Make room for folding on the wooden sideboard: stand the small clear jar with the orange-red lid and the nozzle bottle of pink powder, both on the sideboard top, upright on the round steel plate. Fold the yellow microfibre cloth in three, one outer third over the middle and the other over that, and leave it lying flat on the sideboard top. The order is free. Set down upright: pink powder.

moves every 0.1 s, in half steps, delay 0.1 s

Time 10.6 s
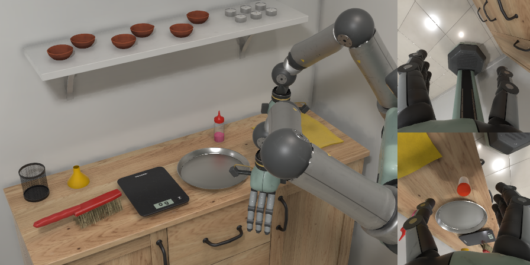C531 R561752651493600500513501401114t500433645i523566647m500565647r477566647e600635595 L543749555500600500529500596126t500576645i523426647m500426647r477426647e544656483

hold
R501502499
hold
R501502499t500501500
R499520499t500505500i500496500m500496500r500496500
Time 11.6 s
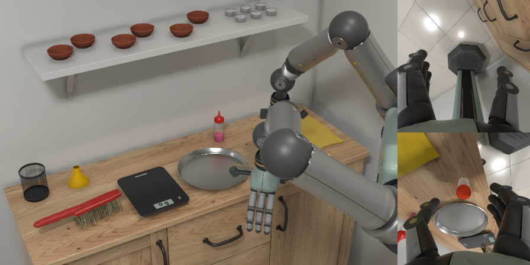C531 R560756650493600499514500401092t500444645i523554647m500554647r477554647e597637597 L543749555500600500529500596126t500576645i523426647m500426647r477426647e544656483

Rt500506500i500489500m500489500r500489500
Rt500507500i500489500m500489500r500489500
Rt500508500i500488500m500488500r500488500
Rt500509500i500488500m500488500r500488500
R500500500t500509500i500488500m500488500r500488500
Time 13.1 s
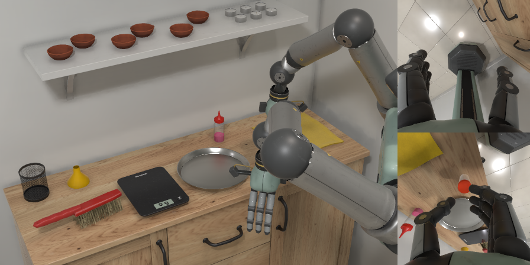C531 R559749651492600499514501401026t500475645i523519646m500519646r477519646e600636595 L543749555500600500529500596126t500576645i523426647m500426647r477426647e544656483

R425470507499496499500t500506498i500497499m500497499r500497499e472518518
R410494506500496500500t500502500i500501500m500501500r500501500e447536522
R404502503500496500500t500503499i500499500m500499500r500499500e444540524
R407504503t500500501i500502501m500502501r500502501e446542532
R412512506499496501500e447546536
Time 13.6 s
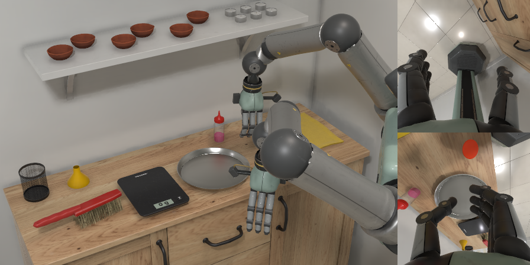C531 R536743652493600498518500402024t500478644i523519646m500519646r477519646e593640599 L543749555500600500529500596126t500576645i523426647m500426647r477426647e544656483

R428526507e449550531
R458548504r500501500e449554513
R484554502
R499540499
R504522498
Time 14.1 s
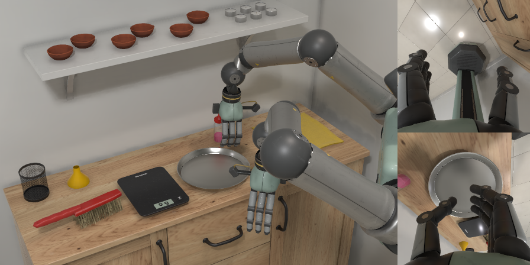C531 R523754654493600498519499402025t500478645i523520647m500520647r477520647e581652605 L543749555500600500529500596126t500576645i523426647m500426647r477426647e544656483

hold
R503500500
hold
hold
R506494520500504508500t500498500i500503500m500503500r500502500
R511490541501508517500t500494500i500506500m500506500r500506500
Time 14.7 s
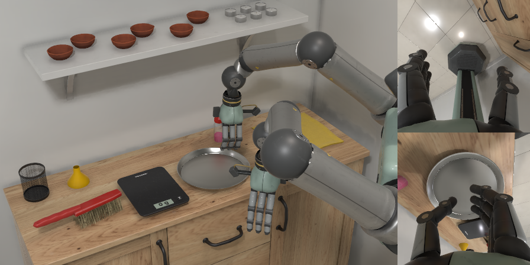C531 R523756654492600498519499402025t500478645i523520647m500520647r477521647e580654604 L543749555500600500529500596126t500576645i523426647m500426647r477426647e544656483

R518488560499514524500t500491500i500509500m500509500r500509500
R521488571500516530500t500489500i500511500m500511500r500511500
R522488578501518531500t500488500i500512500m500512500r500512500
R522486581501518531500t500488500i500512500m500512500r500512500e504500539
R521486580500518533500t500487500i500512500m500512500r500512500e504504545
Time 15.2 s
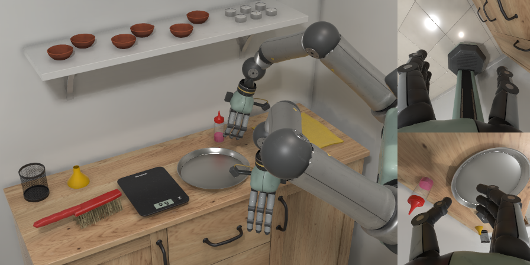C531 R527753673467594501505502400051t500466645i523534647m500534647r477534647e584650612 L543748555500600500529500596126t500576645i523426647m500426647r477426647e544656483

R521488580500518533500t500487500i500512500m500512500r500512500e515498558
R521488580500518533500t500487500i500512500m500512500r500512500e523496566
R524488580501518531500t500487500i500512500m500512500r500512500e526498568
R519490564501514525500t500487499i500512499m500512499r500512499e520502555
R514490546501510520500e507508537
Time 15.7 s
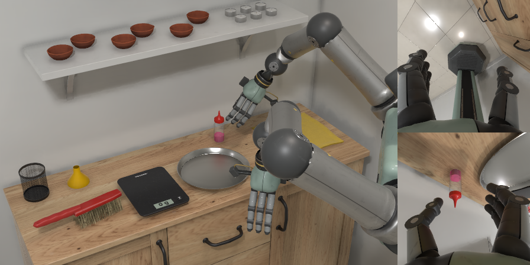C531 R532750695442581508487501401086t500448645i523552647m500552647r477552647e589649627 L543749556500600500529500596126t500576645i523426647m500426647r477426647e544656483

R508494521500506511500t500494500
Rt500497500i500502500m500502500r500502500
hold
hold
hold
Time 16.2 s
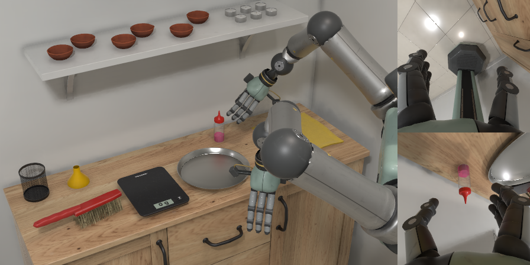C531 R533749699437577510484500401100t500441645i523558646m500558646r477558647e590650632 L543749555500600500529500596126t500576645i523426647m500426647r477426647e544656483

R501498499
hold
R500496497
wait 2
R503498497
hold
R497506497t500505500i500496500m500496500r500496500e486514498
R489524498t500509500i500493500m500493500r500493500e469532495
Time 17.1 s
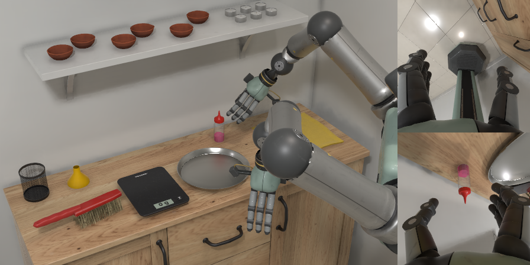C531 R533749699437577510484500401100t500440645i523558646m500558646r477558647e590650632 L543749555500600500529500596126t500576645i523426647m500426647r477426647e544656483

R474544498t500511500i500490500m500490500r500490500e456550500
R458558504t500509500i500489500m500489500r500489500e446568499
R451560506t500506500i500488500m500488500r500489500e446574499
R455552504t500505500i500488500m500488500r500488500e455570499
R466538504t500505500i500488500m500488500r500488500
